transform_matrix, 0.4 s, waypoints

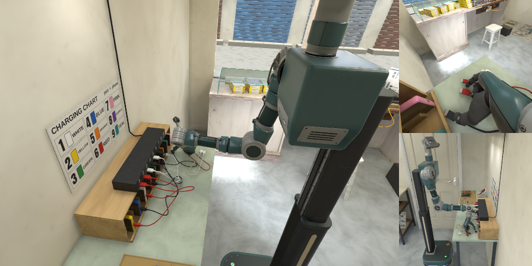R 468 -343 23, 48 -36 -80, -79 -56 -23, 47, tips 15 4 124, 15 88 124, 7 44 74, -9 40 67, -22 39 60. Base. Camera 286 589 731, 8 -84 -54, -99 -12 3
matrix: 0.366 -0.795 0.484 0.468 -0.746 -0.562 -0.358 -0.343 0.557 -0.230 -0.798 0.023; gripper: 0.047; thumb: 0.015 0.004 0.124; index: 0.015 0.088 0.124; middle: 0.007 0.044 0.074; ring: -0.009 0.040 0.067; little: -0.022 0.039 0.060
base: 0.000 0.000 0.000

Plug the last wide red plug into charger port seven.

matrix: 0.366 -0.795 0.484 0.450 -0.746 -0.562 -0.358 -0.359 0.556 -0.230 -0.798 0.022; gripper: 0.046; thumb: 0.015 0.005 0.123; index: 0.015 0.090 0.124; middle: 0.006 0.043 0.073; little: -0.021 0.039 0.059
